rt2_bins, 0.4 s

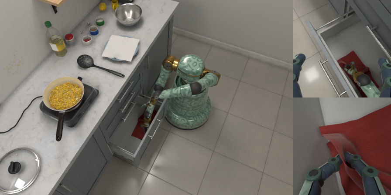R 501 -201 240, 57 14 -81, -20 -93 -30, 0, tips 0 -1 97, 0 5 99. L 534 -170 685, 49 -34 -80, -57 -82 0, 83, tips 0 48 97, 0 -48 97. Camera 1258 266 2193, -47 -27 -84, -45 89 -3

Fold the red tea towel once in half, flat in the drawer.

0 122 137 117 124 122 166 255 128 128 128 128 128 128 128 128 128 128 128 128 0 128 128 128 128 128 128
